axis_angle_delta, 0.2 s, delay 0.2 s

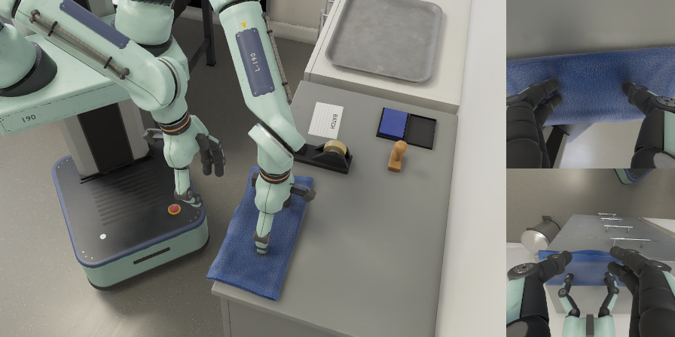R 601 132 260, 14 18 -97, -71 71 3, 65, tips 0 -44 177, 15 43 178, -15 43 178. L 705 244 179, 0 0 -100, 71 -70 0, 110, tips 0 67 177, 15 -65 177, -15 -65 178. Camera 1215 -55 1094, -57 28 -78, 44 90 0

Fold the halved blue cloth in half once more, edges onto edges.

right position: 0.0 0.0 0.0; gripper: 6.5; index: 0.0 0.1 0.0; middle: 0.0 0.0 0.0
left position: 2.0 2.1 -0.2; rotation: 0.25 -0.96 0.10 0.2; gripper: 10.9; thumb: 0.0 -0.1 0.0; index: 0.0 0.0 0.1; middle: 0.0 0.0 0.0
